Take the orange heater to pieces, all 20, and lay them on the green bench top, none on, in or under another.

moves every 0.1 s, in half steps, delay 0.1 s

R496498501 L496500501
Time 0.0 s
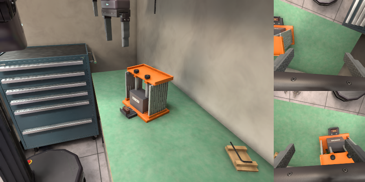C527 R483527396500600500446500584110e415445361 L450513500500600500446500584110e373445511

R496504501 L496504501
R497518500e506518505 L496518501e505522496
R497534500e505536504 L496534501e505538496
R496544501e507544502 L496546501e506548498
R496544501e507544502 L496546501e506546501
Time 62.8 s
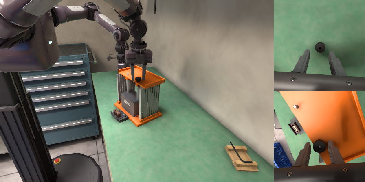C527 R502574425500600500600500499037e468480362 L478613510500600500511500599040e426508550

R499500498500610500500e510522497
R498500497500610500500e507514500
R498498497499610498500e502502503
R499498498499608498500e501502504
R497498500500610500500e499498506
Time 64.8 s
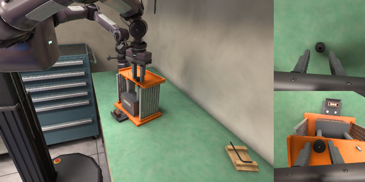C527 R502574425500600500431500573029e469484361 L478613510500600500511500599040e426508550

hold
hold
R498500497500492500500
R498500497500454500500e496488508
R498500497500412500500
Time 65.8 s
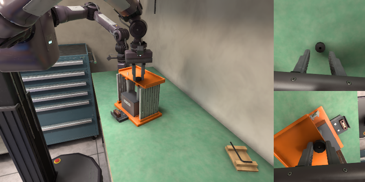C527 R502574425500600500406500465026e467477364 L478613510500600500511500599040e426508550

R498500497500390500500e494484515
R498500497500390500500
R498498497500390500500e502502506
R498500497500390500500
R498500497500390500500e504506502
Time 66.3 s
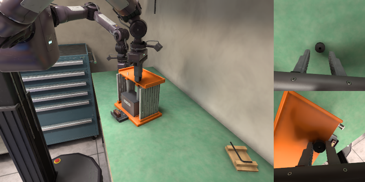C527 R502574425500600500484500401026e465473366 L478613510500600499511500599040e426508550

R496500498500390500500e504506502
R498498497500390500500e504506502
R496498498500390500500
R498498497500390500500e502502506
R498500497500390500500e505508504
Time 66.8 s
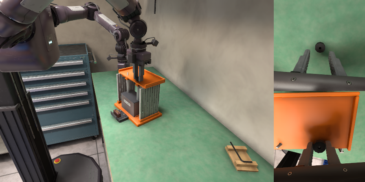C527 R502574425500600500578500437026e465473365 L478613510500600499511500599040e426508550

R498500497500392500500e504504505
R498500497500390500500e502502506
R498500497500390500500e500500507
R498498497500390500500e504504505
R498498497500390500500
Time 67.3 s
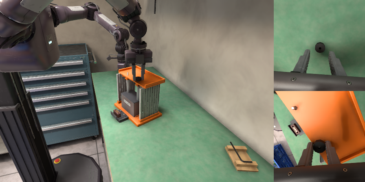C527 R502574425500600500593500536026e465473365 L478613510500600499511501599040e426508550

R498500497500390500500
R496500498500398500511
R498500497500436500500
hold
hold
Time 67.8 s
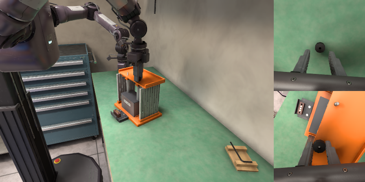C527 R502574425500600500548500588037e463470367 L478613510500600499511500599040e426508550

R497498500
R497498500500500500500
hold
R499498498
hold
R498498497500508500500
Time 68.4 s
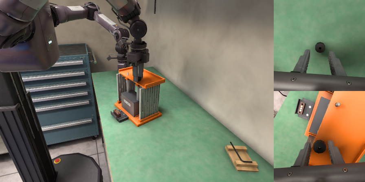C527 R502574425500600500548500588037e463470368 L478613510500600499511500599040e426508550

R498498497500546500500
R499500498500588500500
R499500498500606500500
R498500497500610500500
R498498497500610500500
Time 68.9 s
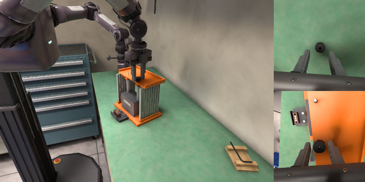C527 R502574425500600500592500540037e466475364 L478613510500600499511500599040e426508550

R499498498500610500500
R499500498499610498500
R498500497499610498500e509522496
R496498498500610500500
R497498500500608500500e506510501
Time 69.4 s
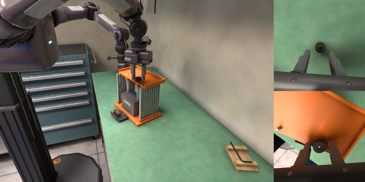C527 R502574425500600500580500440037e469482362 L478613510500600500511500599040e426508550

R499500498500610500500e502502503
R499500498500610500500e502504503
R498500497500610500500e501502504
R498498497499610498500e501502504
R496498498499610498500e501500504
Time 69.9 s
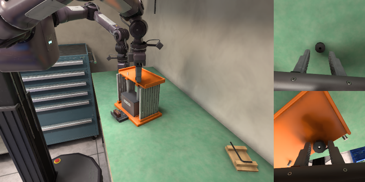C527 R502574425500600500488500401037e469482361 L478613510500600500511500599040e426508550

R497498500500610500500
R499498498500608500500e502500506
R498500497500608500500e501498504
R499498498500610500500e499496506
R499500498500610500500
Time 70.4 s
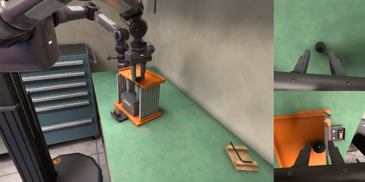C527 R502574425500600500408500460037e469482362 L478613510500600499511500599040e426508550

R499498498500610500500e502502503
R496500498500610500500e501498504
R496498498500610500500e499496506
R496500498500602500484e501500504
R499498498500564500500
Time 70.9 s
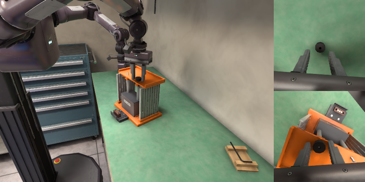C527 R502574425500600500419500559037e469482361 L478613510500600500511500599040e426508550

R499500498500522500500
hold
hold
hold
R498498497500492500500
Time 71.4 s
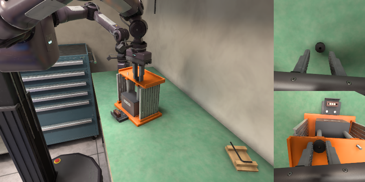C527 R502574425500600500432500573026e469482362 L478613510500600500511500599040e426508550

R498498497500454500500
R498498497500412500500e494482512
R496498498502394499500
R496498498502390499500
R496498498500390500500e491476519
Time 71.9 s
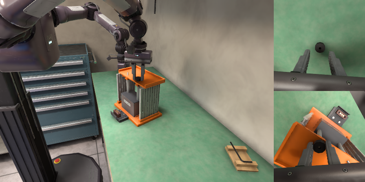C527 R502574425500600500400500506026e467478363 L478613510500600500511500599040e426508550

R497498500500390500500
R497498500500390500500
R497498500500390500500e497492512
R496498498500390500500e502502506
R496498498500390500500
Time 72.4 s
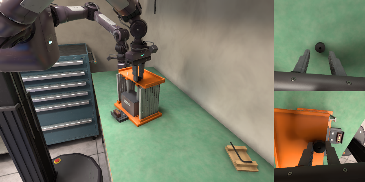C527 R502574425500600500445500416025e465474365 L478613510500600500511500599040e426508550

R496498498500390500500e505506504
R496498498500390500500
R496498498500390500500e504504505
R496498498500390500500
R496498498500390500500e502504503
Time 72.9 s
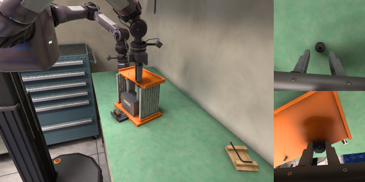C527 R502574425500600500545500411025e465473366 L478613510500600500511500599040e426508550

R496498498500390500500
R496498498500390500500e504504505
R498498497500390500500e506508501
R498498497500390500500e504504505
R498498497500392500500e504506502
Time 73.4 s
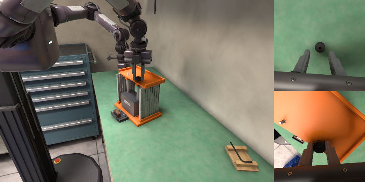C527 R502574425500600500600500495025e465473365 L478613510500600499511500599040e426508550

R498498497500392500500
R498498497500390500500e502502506
R498498497500390500500
R498498497500398500512
R498498497500436500500
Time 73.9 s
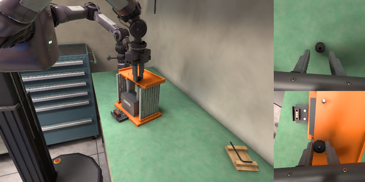C527 R502574425500600500557500582025e464471366 L478613510500600499511500599040e426508550

R498498497500478500500
hold
hold
hold
R499500498500508500500
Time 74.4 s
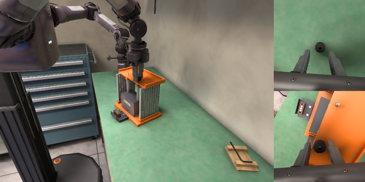C527 R502574425500600500548500588037e464471367 L478613510500600500511500599040e426508550

R499500498500548500500
R499498498500592500500
R499500498500610500500
R498500497500614500500
R498498497500614500500
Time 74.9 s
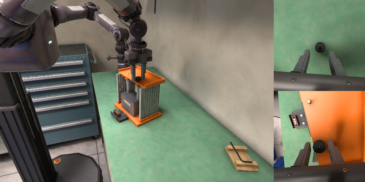C527 R502574425500600500596500527037e467477364 L478613510500600499511500599040e426508550

R496498498500614500500
R496500498500614500500
R499500498500614500500
R499500498500614500500e504506505
R499498498499614498500
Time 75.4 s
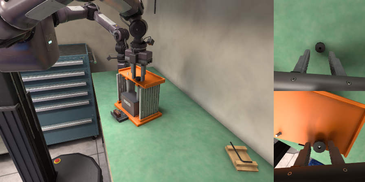C527 R502574425499600500568500427037e469482361 L478613510500600500511500599040e426508550

R497496500499614498500e500496507
R496500498500614500500e501498504
R499498498500614500500e501502504
R498500497500614500500e502504503
R499500498500614500500e502502506
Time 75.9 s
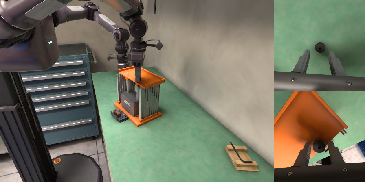C527 R502574425500600500467500405037e469482361 L478613510500600500511500599040e426508550

R499500498500614500500e501500504
R498498497500614500500e501500504
R496498498500614500500e501500502
R496500498500614500500
R498500497500614500500e502504506
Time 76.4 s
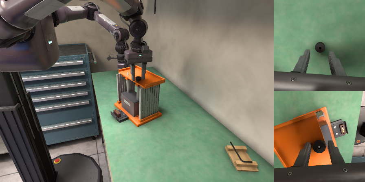C527 R502574425500600500401500485037e469483361 L478612510500600499511500599040e426508550

R499498498500614500500e500498507
R497496500500614500500e500496507
R496500498500614500500e502502503
R499500498500614500500e502500506
R499500498500614500500
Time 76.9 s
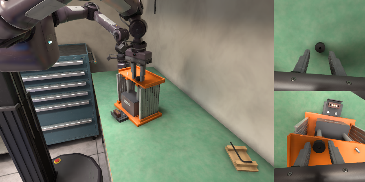C527 R502574425500600500441500581037e469482361 L478612510500600499511500599040e426508550

R499498498500606500484e507516502
R498498497500566500500
R498498497500522500500
hold
hold
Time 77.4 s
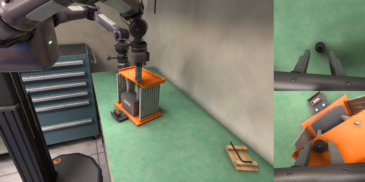C527 R502574425500600500488500599027e469484361 L478613510500600500511500599040e426508550

hold
hold
hold
R498498497500452500500
R498498497500404500500
R496498498500388500500e492476513
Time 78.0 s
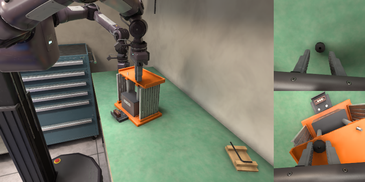C527 R502574425500600500453500589026e469483361 L478613510500600499511500599040e426508550

R496498498500386500500
R496498498500386500500e492476516
R498498497500386500500
R498498497500386500500e490476517
R497498500500386500500
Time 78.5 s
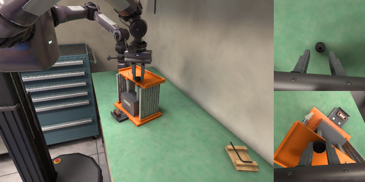C527 R502574425500600500400500500026e466475364 L478613510500600500511500599040e426508550

R497498500500386500500e497492512
R497498500500386500500
R497498500500386500500e502502503
R497498500500386500500e506508501
R496498498501386502500
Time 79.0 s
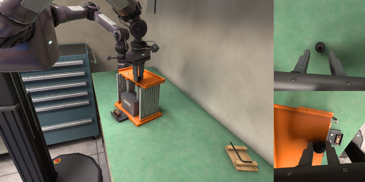C527 R502574425500600499453500412025e465474365 L478612510500600500511500599040e426508550

R496498498501386502500e502504503
R496498498500384500500
R496498498500386500500e504504502
R496498498500386500500e506508501
R495498496500386500500e502504503
